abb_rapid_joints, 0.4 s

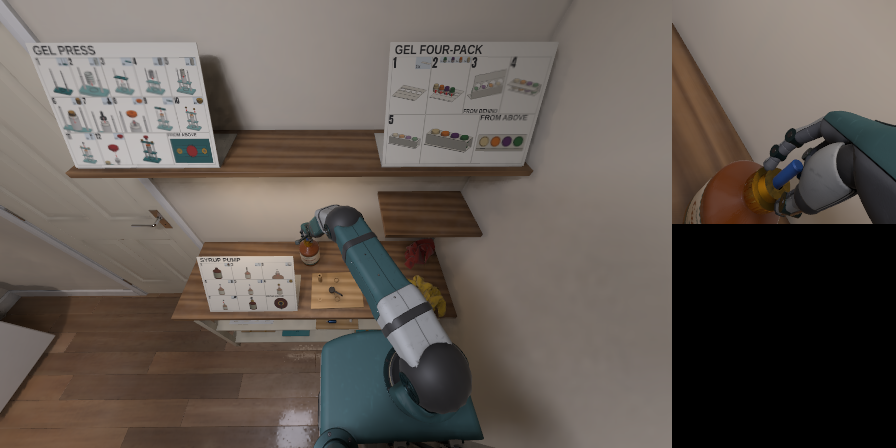R joints -25 80 67 -3 4, 670 299 990, -2 3 -100, 93 37 -1, 4, tips -1 33 124, 30 59 124, 7 44 70. Torso joints 966. Base. Camera 16 171 1912, 63 -1 -78, -2 -100 0
MoveAbsJ [-24.7,79.6,67.0,-2.9,3.5], vmax, fine, tool0;
g_MoveTo 3.7;
Set_thumb [-1.3,33.1,124.4];
Set_index [30.3,59.4,124.4];
Set_middle [6.7,44.2,70.1];
Set_torso [965.5];
Set_base [0.0,0.0,0.0];

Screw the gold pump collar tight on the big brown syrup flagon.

MoveAbsJ [-24.7,79.6,66.9,-2.9,3.5], vmax, fine, tool0;
g_MoveTo 0.0;
Set_thumb [14.8,44.0,122.7];
Set_index [21.6,48.7,120.7];
Set_middle [6.7,44.3,69.4];
